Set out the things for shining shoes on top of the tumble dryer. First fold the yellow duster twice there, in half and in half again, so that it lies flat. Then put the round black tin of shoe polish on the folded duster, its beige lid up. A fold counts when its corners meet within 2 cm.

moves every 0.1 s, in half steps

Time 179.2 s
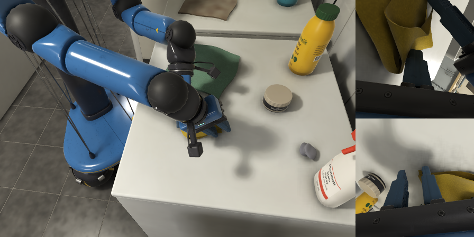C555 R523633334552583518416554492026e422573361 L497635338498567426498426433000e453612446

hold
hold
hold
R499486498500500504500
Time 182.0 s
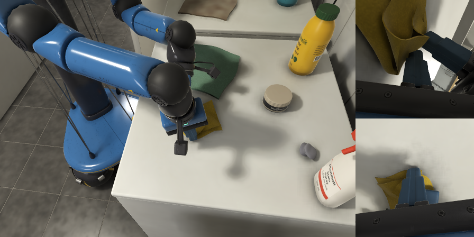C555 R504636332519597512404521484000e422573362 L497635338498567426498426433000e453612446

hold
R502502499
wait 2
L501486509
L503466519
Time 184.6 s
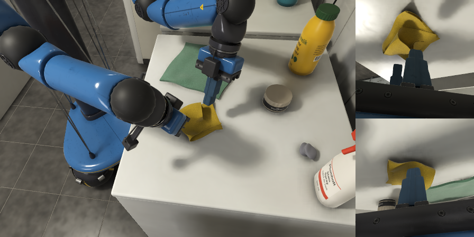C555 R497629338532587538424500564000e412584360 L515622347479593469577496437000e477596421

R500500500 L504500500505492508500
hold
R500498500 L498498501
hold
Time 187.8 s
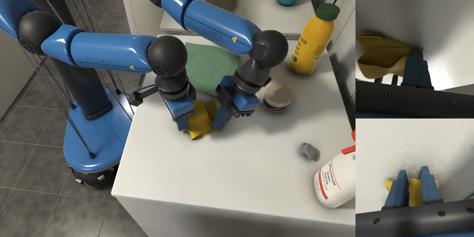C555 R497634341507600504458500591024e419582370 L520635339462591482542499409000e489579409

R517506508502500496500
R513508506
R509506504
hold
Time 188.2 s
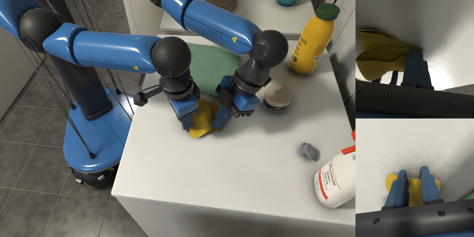C555 R499635343509600505458500591024e421580370 L520635339462591482542499409000e489579409

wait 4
R502502499
hold
hold
R494488499504502488490
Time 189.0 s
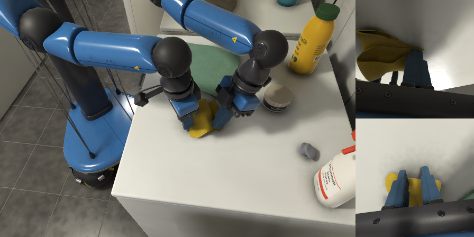C555 R500635343510599505458500591024e421580370 L520635339462591482542500409000e489579409

R487476501509504477490
R483472506512506471490
R490470511514508467500
R501474516514508467500
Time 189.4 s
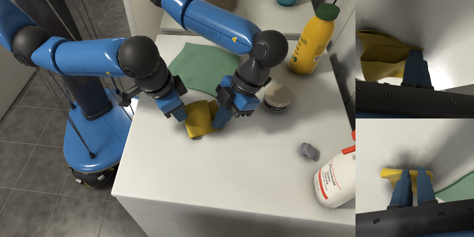C555 R497628344533594513463500593014e410591371 L520635339462591482542500409000e489579409

R513480520514508467486
R523492521511510469500
R527500516509510473500
R529508512507506481500
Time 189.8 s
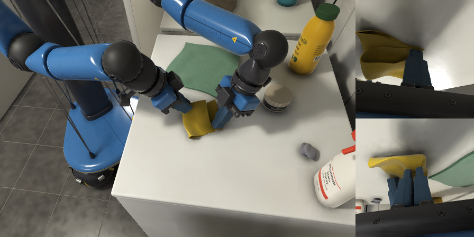C555 R502627349553583517470500595000e402598374 L520635339462591482542499409000e489579409

R528516511504502488500
R527520509504500491500
R525520510504500491500
R525518510504500491500
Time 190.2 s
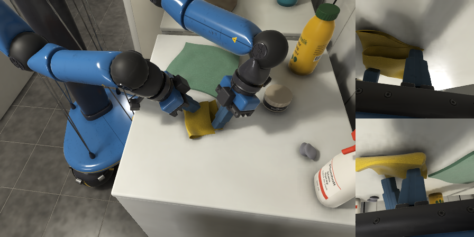C555 R508631351559579519470499595000e402598374 L520635339462591482542500409000e489579409

R525518510502500492500
R525514510502500492500
R525510513504500491500
R524506511502500492500
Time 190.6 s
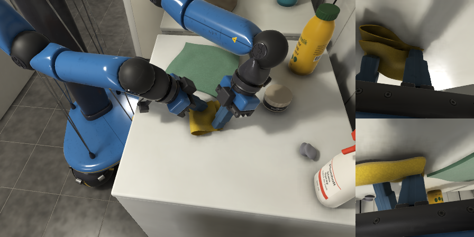C555 R513634354564574521470499595000e403597375 L520635339462591482542499409000e489579409

R523504509501500494500
R515502505
hold
hold
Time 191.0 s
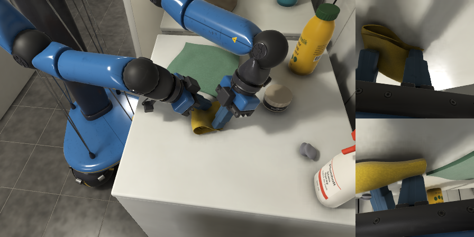C555 R515634355565573521470500595000e405596375 L520635339462591482542499409000e489579409

R499486498 L501496502
R496470498500500500510 L505484504
R488462493499504506508 L510468505
R482464490497510514515 L514458507
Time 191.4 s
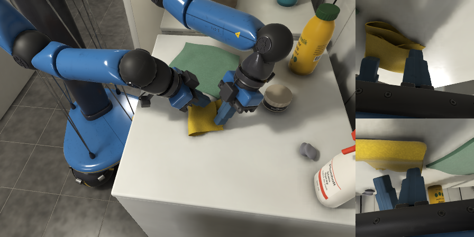C555 R513628353563575519472499596000e404597375 L522631339462591482542500409000e490579409

R475474487497514521500 L514460507
R471486485497518525524 L513468509
R472492482496520527500 L508480505
R472496482496518527525
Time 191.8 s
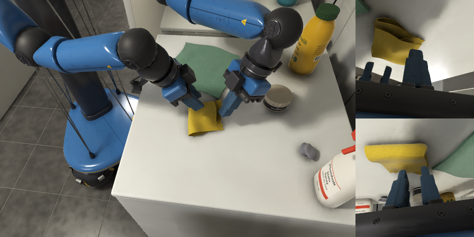C555 R508624350550586509485498599030e407595375 L524625341462591482542500409000e492577409

R470498483497518528500
R470496483496518527507
R474494486498516523500
R479496490497514518500
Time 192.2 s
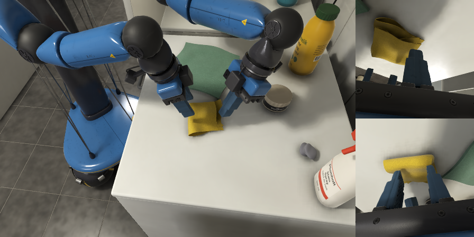C555 R502624346534594501499499600041e410592375 L524625341462591482542500409000e492577409

R488496493498508511500
hold
hold
R498500501
R500502500499500498506
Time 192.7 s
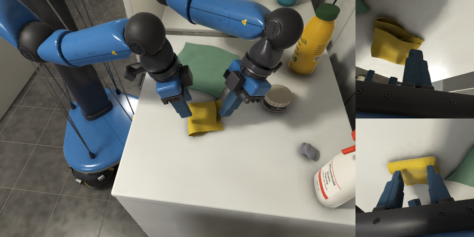C555 R501624346531595500501500600041e412591375 L524625341462591482542500409000e492577409

R502510492500504493500
R504516483500508486508
R505522485499508484500
R506524494500508486500
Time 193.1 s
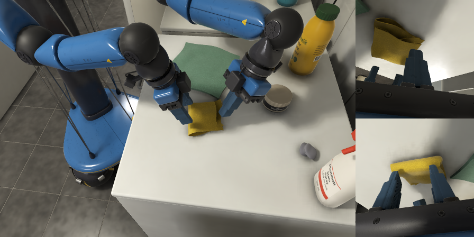C555 R501626344537593498505500600049e408594375 L524625341462591482542500409000e492577409

R506522498499506491500
R507518500
R510516501
R513514501
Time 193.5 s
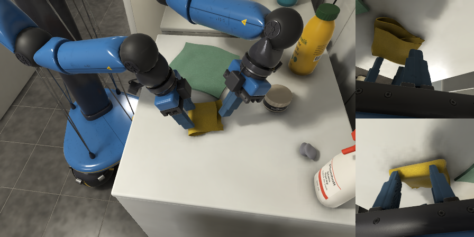C555 R503631343542591497508500600049e407595376 L524625341462591482542500409000e492577409

R513514501
R513512501
R513510501
R510510501
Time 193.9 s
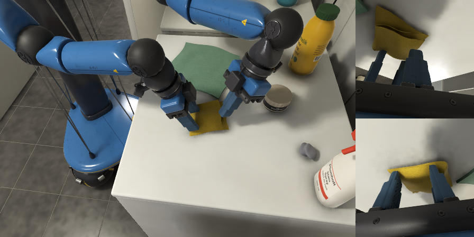C555 R506634343542591497508500600049e409594375 L524625341462591482542500409000e492577409

R507508500
R506508501
hold
R500508500
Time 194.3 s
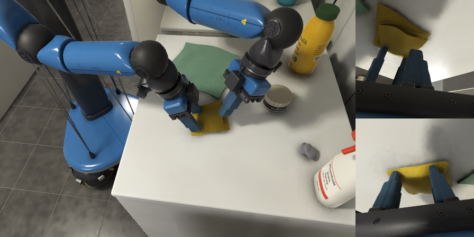C555 R507635343542591497508500600049e409593375 L524625341462591482542500409000e492577409

hold
hold
hold
hold
L492504510497492507500
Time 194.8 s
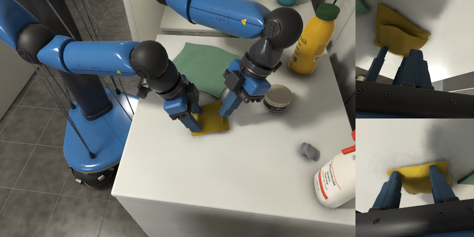C555 R508635343542590497508500600049e409593375 L524625341461590482542500409000e492577409

L484510520494484513500
L482518528493478514500
L482522528491478515500
L488528522495486510500
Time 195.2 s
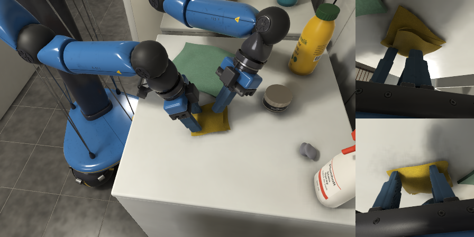C555 R508635343542590497508500600049e409593375 L520629347456585470556500417000e488587418

L496530517499494506500
L502526515
L506518520
L507510522
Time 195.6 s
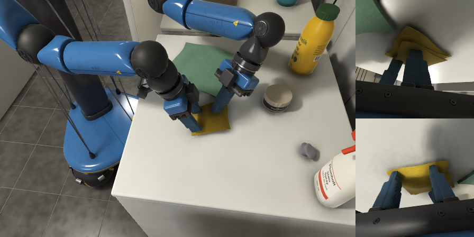C555 R508635343542590497508500600049e409593375 L520634351455584469557500418000e487590421

L507506522
L507504522
L507504519
L507506515
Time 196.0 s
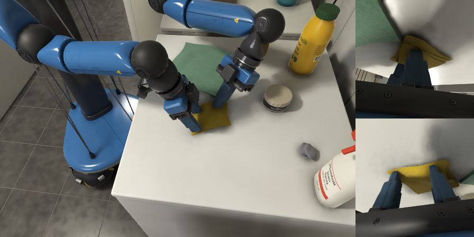C555 R508635343543590497508500600048e409593375 L521634355455584469557500418000e487592424

L505508511
L503508508
hold
hold
